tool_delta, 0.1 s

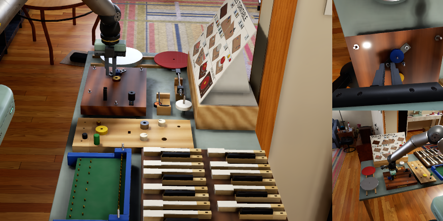R -166 847 1683, 0 100 0, 100 0 2, 13. Base. Camera 1673, 2 51 86, 100 -5 0

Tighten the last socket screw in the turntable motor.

R500500500500500500500 B500500500
